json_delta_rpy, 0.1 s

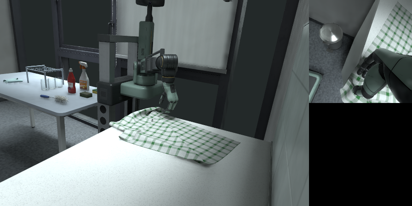R 439 -444 956, -53 13 -84, 81 -19 -55, 29, tips 15 24 124, 21 69 125, 4 69 125, -13 69 122. Camera 869 -1353 1292, -45 84 -30, 87 49 7

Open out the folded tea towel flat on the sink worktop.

{"arm": {"position": {"x": 3.3, "y": -4.4, "z": 11.4}, "rotation": {"roll": -0.7, "pitch": -2.4, "yaw": -1.3}, "grip": 0.33, "middle": {"middle_x": 0.0, "middle_y": -1.0, "middle_z": 1.1}}}
